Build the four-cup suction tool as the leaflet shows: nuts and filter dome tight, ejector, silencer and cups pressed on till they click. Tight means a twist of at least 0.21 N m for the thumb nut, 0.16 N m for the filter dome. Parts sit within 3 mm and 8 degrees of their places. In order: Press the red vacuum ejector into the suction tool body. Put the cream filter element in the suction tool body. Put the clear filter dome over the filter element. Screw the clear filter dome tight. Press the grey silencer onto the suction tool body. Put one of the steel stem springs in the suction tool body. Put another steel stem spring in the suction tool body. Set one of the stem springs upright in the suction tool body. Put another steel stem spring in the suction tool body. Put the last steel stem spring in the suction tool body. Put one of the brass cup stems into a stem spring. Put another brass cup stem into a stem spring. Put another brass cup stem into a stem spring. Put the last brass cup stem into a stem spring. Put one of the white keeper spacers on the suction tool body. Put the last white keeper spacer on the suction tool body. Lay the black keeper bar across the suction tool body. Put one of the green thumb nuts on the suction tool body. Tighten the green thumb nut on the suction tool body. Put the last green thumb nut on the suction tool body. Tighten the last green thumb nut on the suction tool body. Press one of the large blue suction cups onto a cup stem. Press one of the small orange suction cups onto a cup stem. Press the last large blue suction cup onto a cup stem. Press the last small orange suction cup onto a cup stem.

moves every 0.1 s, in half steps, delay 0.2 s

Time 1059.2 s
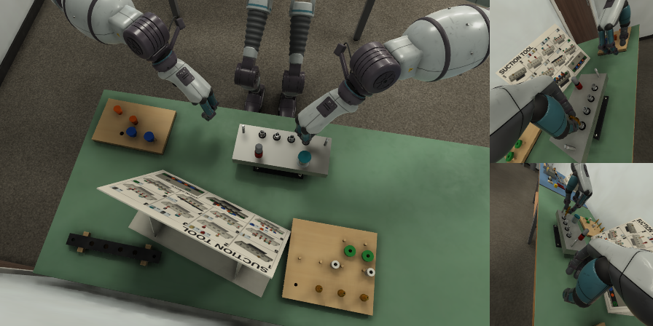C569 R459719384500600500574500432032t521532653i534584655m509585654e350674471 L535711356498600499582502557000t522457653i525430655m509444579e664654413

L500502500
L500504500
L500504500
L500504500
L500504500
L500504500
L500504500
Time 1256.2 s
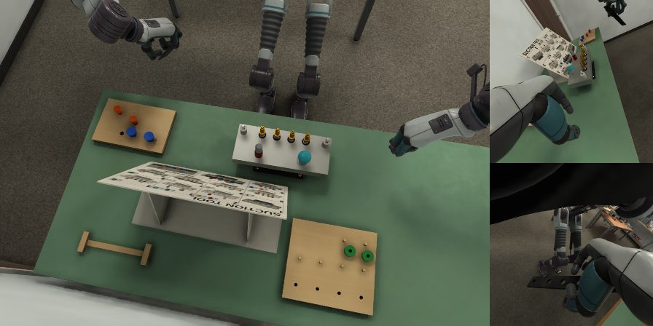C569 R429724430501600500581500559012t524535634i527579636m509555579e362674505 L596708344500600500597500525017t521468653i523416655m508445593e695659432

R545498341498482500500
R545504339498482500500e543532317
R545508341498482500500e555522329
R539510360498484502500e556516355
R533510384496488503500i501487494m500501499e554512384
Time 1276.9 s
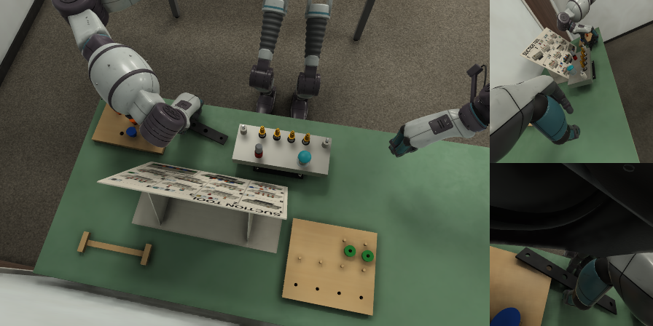C569 R445739381491599505544499590039t521528653i533588654m509588654e379681441 L596708344500600500597500525017t521468653i523416655m508445593e695660432

hold
Rm500501501
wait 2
Rt500502501i500498501m499498501
Rt500504500i500496500m499496500
Rt500504500i500495500
Rt500505500i500495500m500495500
Rt500502500i500499500m500500501
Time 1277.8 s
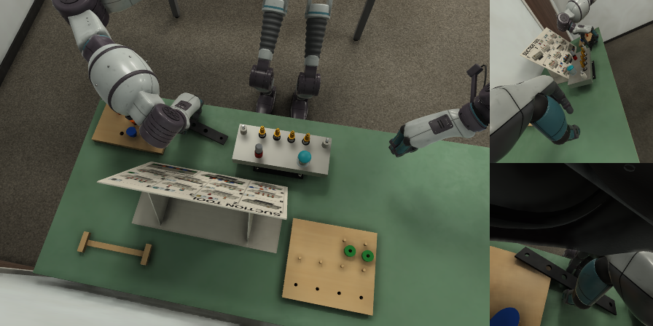C569 R446739381492600506544498590034t522531653i533585655m509585654e379681441 L596708345500600500597500525017t521468653i523416655m508445593e695660432

Rt500507499i500497499m500498500
Rt501511497i499495498m500496498
Rt501512497
Ri499494499m500494499
hold
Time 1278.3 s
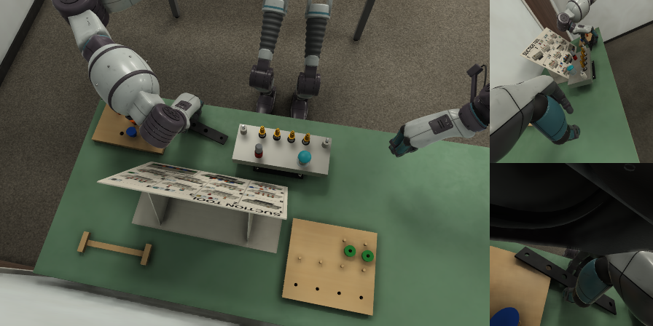C569 R446739381492600505544498590028t522534653i533582654m509583654e379681441 L596708344500600500597500525017t521468653i523416655m508445593e695660432

hold
hold
R500500498
R500496498
R500492500
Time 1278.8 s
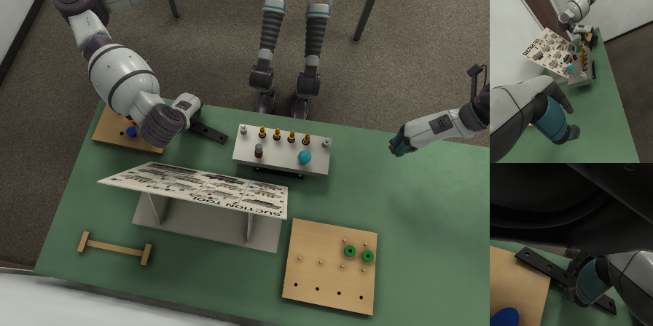C569 R446739381493600505544498590027t522534653i533582654m509582654e379681441 L596708344500600500597500525017t521468653i523416655m508445593e695660432

R500488500500500498500
R500486500499500496500
R498486500499500494500
R498484502499500492500e494490509
R500484502499500492500
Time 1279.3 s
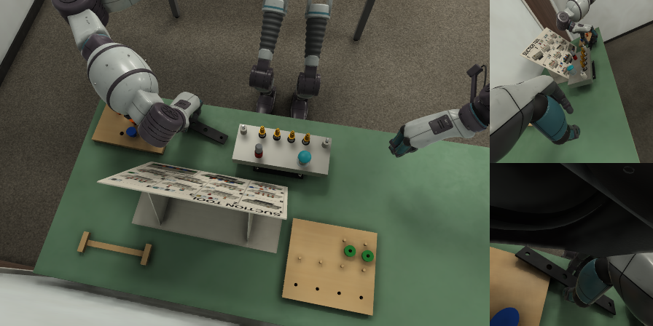C569 R446736381494600505544498590027t522535653i533582655m509582654e378680441 L596708344500600500597500525017t521468653i523416655m508445593e695660432

R502484502499500492500
R500488502499500494500
R500488500501500494500
R500490500
R500494498500500498500
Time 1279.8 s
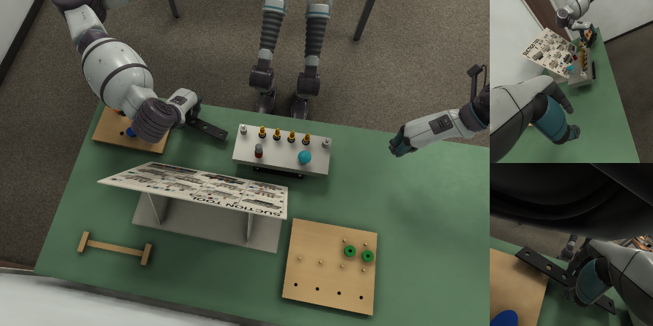C569 R446733381500600504544497590027t522535653i533582655m509582654e377679443 L596708344500600500597500525017t521468653i523416655m508445593e695660432

hold
R500498500
hold
hold
hold
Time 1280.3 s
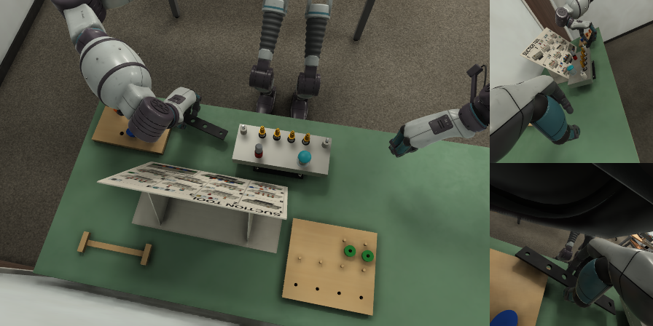C569 R446732381502600504544496590027t522535653i533582655m509582654e377679444 L596708344500600500597500525017t521468653i523416655m508445593e695660432

R500496500
R500492500
R500488500500498498500
R500486500
R500476500502496498500
R500466500m499494498
R502458500502496498500e503480493
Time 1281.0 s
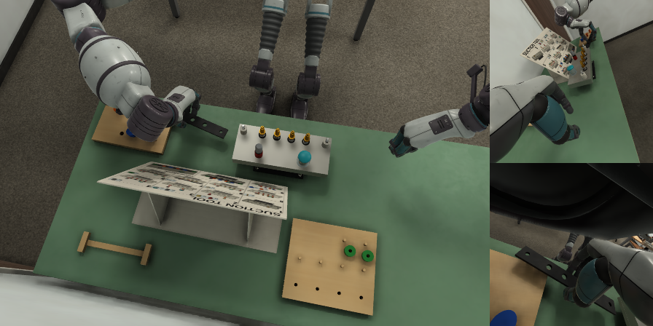C569 R446729381502600504543496590027t522535653i533582655m509582654e377678443 L596708344500600500597500525017t521468653i523416655m508445593e695660432

R504452499502494498500
R508448499502492498500
R513446493502492498500e509466484
R521450490502492500500e514452477
R528452487500494500500e519456470
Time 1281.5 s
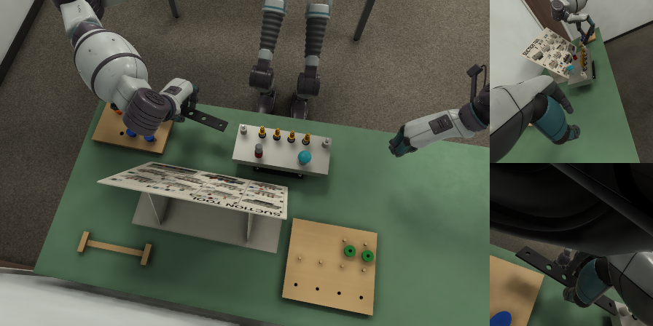C569 R447718381504600505538494592027t522534653i533582655m509582654e378673441 L596708344500600500597500525017t521468653i523416655m508445593e695660432

R536460485500494500500e520474468
R541464482500492500500e526482463
R546472483500492500500e529486460
R548478485500494500500e528488462
R552488486500496500500e528494462
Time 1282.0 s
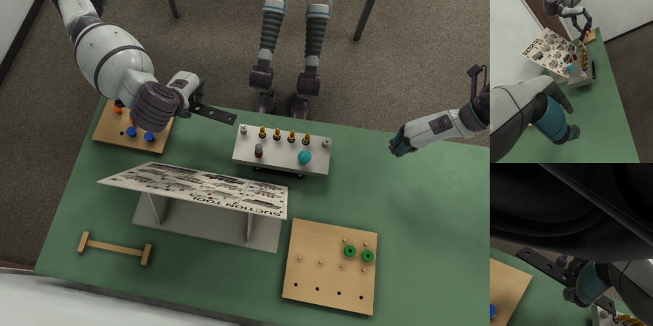C569 R455707377504600506532493594027t522534653i533582655m509582654e384665433 L596708344500600500597500525017t521468653i523416655m508445593e695659432

R554492486500496500500e531496460
R558494483500496500500e533494459
R556498483500496500500e533496461
R558500483500496498500e533498461
R558498483500496498500e537496460
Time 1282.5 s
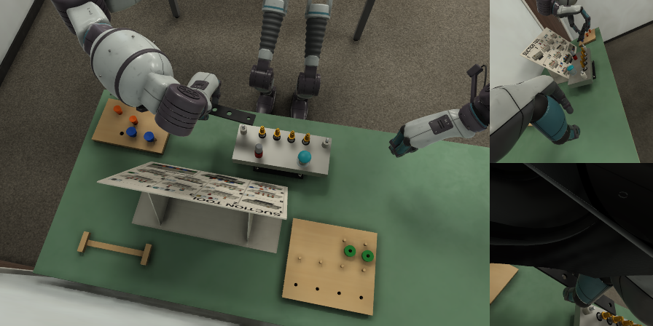C569 R469705374504600506528493596027t522534653i533582655m509582654e392664422 L596708344500600500597500525017t521468653i523416655m508445593e695660432

R556500485500496500500e536498463
R556494485500496500500e536494465
R557500487500496500500e536500465
R558498485e540498464
R556500485500496498500e540498466
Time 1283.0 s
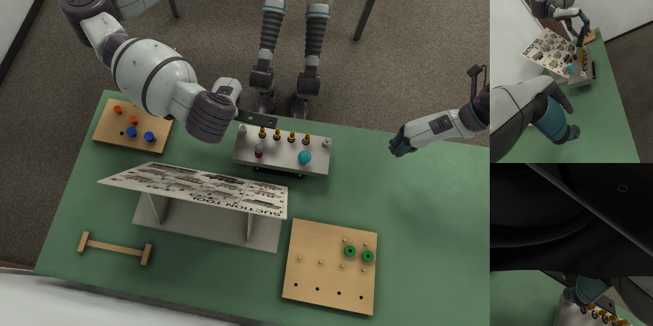C569 R483705370503600507525493597027t522534653i533582655m509582654e401663413 L596708344500600500597500525017t521468653i523416655m508445593e695660432

R554500486500496498500e539496468
R554500486500496500500e541498468
R556500483498496500500e545498467
R556498481498496500500t500510498m500494497e545496469
R556498483500496498500e545498469
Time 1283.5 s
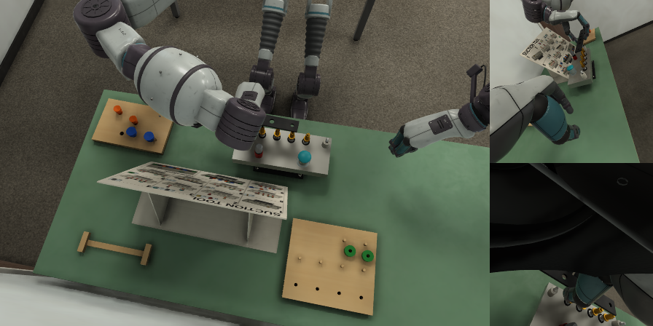C569 R497705366503600507522492597027t522534653i533582655m509582654e412663404 L596708344500600500597500525017t521468653i523416655m508445593e695660432

R554498484500496498500e547498469
R554500484e545498471
R548502487498498500500e540498476
R541508492e533504482
R533510494e528504485
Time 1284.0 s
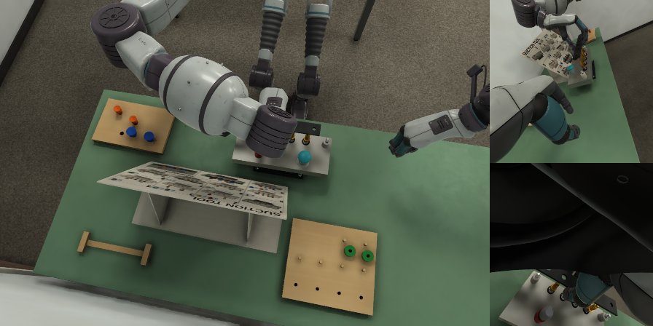C569 R511705362504600507519493598027t521534653i533582654m509581653e423662397 L596708344500600500597500525017t521468653i523416655m508445593e695660432

R528514497e522506488
R520514498e515508491
R514508497e511502494
hold
hold
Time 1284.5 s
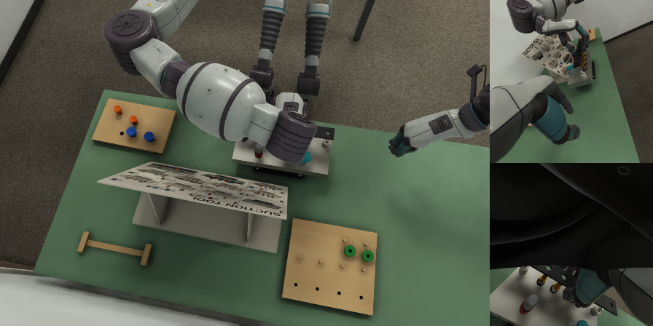C569 R518708360503600506518493598027t521534653i533582654m509581653e429664394 L596708344500600500597500525017t521468653i523416655m508445593e695660432

hold
R502502502498498502500
R504504501499498504500
R504506501499498504500
R502504500499500504500
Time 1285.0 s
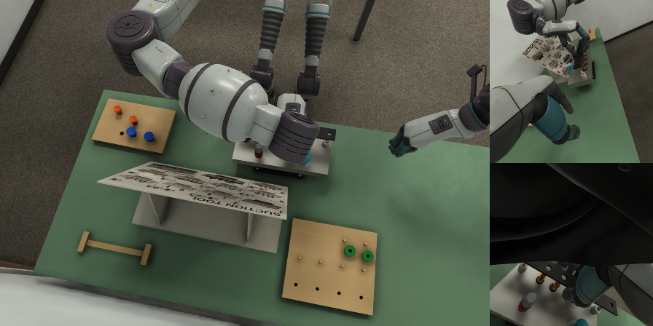C569 R519709360502600506517494598027t521534653i533582654m509581653e429663394 L596708344500600500597500525017t521468653i523416655m508445593e695660432

R502506500499500504500
R502506500
R502508500
R500506500
R500506500
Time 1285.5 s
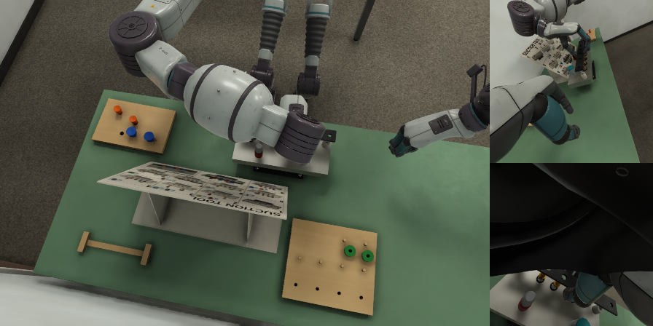C569 R519710360499600505517495598027t521534653i533582654m509581653e431664393 L596708344500600500597500525017t521468653i523416655m508445593e695660432

R498506500
R498508500
R500506500
R500504500
R500504500
